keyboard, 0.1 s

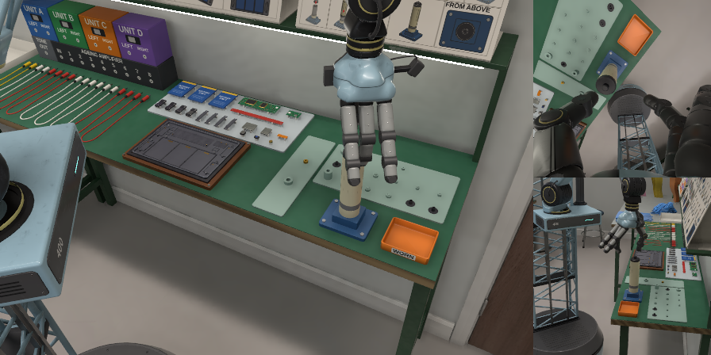R 137 525 690, 0 100 -3, 5 -3 -100, 78, tips 0 -53 176, 30 123 159, 0 48 178, -30 123 159. Base. Camera 773, -4 66 75, 100 6 0

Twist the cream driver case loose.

> d1 f4 w7 e10 thumb 0 1 0
